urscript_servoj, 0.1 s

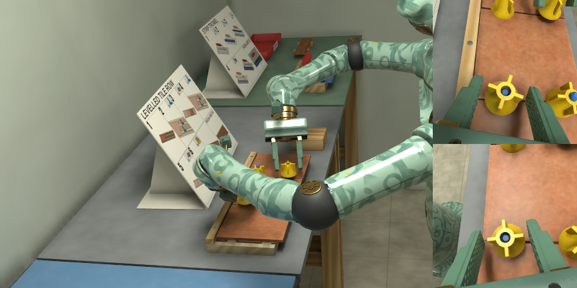R joints 97 42 -92 100 -83 69 -74, 499 -74 68, -13 61 -78, 98 22 1, 49. L joints 85 35 -74 77 139 -81 136, 580 83 67, -10 -72 -68, -99 15 -1, 49. Torso joints 229. Base. Camera 198 1488 799, 28 -88 -38, -96 -26 -10
servoj([1.6975, 0.7347, -1.6138, 1.7417, -1.4537, 1.1966, -1.2924]) # right
rq_move(142) # right
servoj([1.4751, 0.6048, -1.2860, 1.3382, 2.4313, -1.4222, 2.3822]) # left
rq_move(140) # left
set_torso([0.229])
set_base([0.000, 0.000, 0.0000])

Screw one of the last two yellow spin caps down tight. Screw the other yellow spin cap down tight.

servoj([1.7648, 0.6791, -1.6622, 1.7245, -1.5172, 1.2793, -1.3659]) # right
servoj([1.5254, 0.5654, -1.3181, 1.3133, 2.4129, -1.5128, 2.3612]) # left
set_base([0.000, 0.000, -0.0001])
